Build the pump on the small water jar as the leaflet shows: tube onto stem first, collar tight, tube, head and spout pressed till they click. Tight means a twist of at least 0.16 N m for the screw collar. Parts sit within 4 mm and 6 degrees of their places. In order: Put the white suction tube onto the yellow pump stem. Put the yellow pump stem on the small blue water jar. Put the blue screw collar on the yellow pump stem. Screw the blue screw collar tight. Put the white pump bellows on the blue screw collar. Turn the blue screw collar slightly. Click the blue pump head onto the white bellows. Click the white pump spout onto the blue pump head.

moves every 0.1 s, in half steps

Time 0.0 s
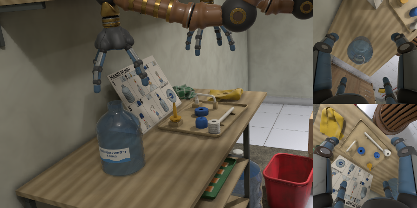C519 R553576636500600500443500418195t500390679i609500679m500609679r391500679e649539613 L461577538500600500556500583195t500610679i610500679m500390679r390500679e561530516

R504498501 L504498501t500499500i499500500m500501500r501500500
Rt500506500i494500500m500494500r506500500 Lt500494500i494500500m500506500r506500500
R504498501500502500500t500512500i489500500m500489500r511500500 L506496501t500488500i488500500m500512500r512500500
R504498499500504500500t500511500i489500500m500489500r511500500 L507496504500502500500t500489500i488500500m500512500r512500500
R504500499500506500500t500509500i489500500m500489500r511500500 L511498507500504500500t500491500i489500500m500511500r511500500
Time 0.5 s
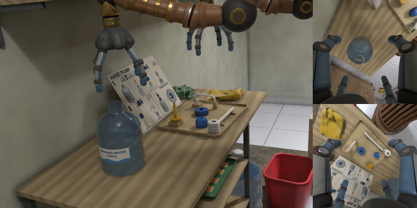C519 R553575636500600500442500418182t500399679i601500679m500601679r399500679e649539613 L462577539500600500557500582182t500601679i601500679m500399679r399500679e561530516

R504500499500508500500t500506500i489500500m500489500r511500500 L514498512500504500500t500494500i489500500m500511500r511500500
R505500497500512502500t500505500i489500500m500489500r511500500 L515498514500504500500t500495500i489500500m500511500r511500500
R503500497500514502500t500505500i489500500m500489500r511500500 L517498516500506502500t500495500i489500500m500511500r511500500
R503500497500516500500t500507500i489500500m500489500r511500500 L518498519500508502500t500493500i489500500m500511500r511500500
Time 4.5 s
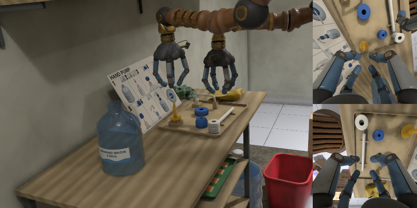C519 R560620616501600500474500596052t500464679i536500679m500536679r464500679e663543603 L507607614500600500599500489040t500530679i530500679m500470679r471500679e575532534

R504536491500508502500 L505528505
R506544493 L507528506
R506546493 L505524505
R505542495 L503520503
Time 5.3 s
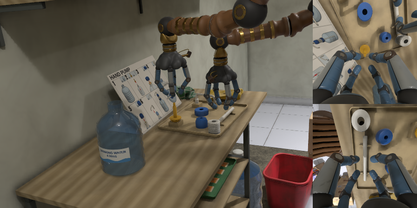C519 R561637614500600500477500597052t500464679i536500679m500536679r464500679e662543603 L508617616500600500599500489040t500530679i530500679m500470679r471500679e574531536

R502504499 L502500499
hold
hold
hold
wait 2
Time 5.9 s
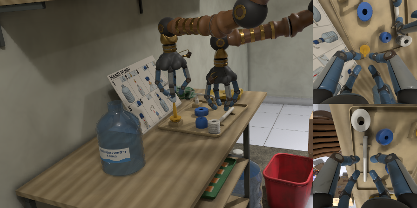C519 R561637614500600500477500597052t500464679i536500679m500536679r464500679e662543603 L508617616500600500599500489040t500530679i530500679m500470679r471500679e574531536

R502498499 L503496497
hold
L502498499
hold
R502498500
hold
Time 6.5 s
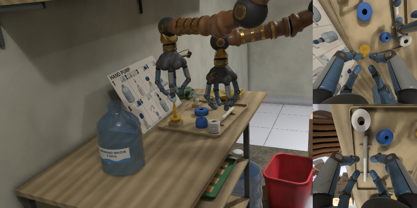C519 R561637614500600500477500597052t500464679i536500679m500536679r464500679e663543603 L508617616500600500599500489040t500530679i530500679m500470679r471500679e575531536

R502502499 L502504499
R502506499 L502512499
R502512499 L502524499
R502518500 L500532500
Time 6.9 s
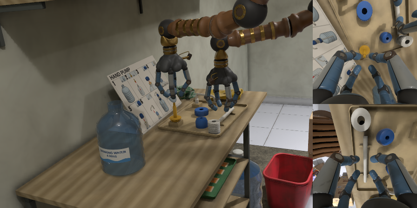C519 R561638614500600500477500597052t500464679i536500679m500536679r464500679e662542603 L508619616500600500599500489040t500530679i530500679m500470679r471500679e574531536

R502520500 L500538500
R502520500 L500542500
R502522499 L502542499
R502524499 L502540499
